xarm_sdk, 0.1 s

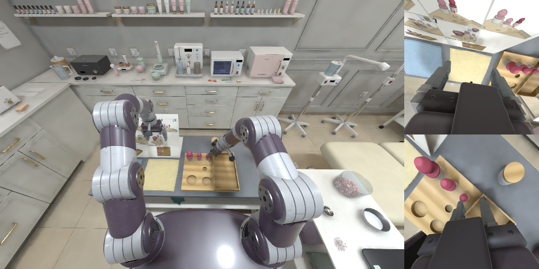R 499 -65 105, 28 32 -90, 78 -63 2, 37. L 529 265 204, 0 0 -100, 0 -100 0, 94. Base. Head 0 48. Camera 21 1 802, 67 0 -75, 0 -100 0
right.set_servo_cartesian([498.8, -64.6, 105.3, 178.7, -25.2, 51.4])
right.set_gripper_position(333)
left.set_servo_cartesian([529.2, 265.0, 203.7, 179.9, 0.1, 0.0])
left.set_gripper_position(850)
base.move(0.0, 0.0, 0.0)
head.move(0.1, 48.1)

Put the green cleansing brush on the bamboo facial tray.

right.set_servo_cartesian([515.8, -106.3, 120.4, 178.6, -25.8, 41.8])
right.set_gripper_position(406)
left.set_servo_cartesian([529.7, 265.0, 203.5, 180.0, 0.1, 0.0])
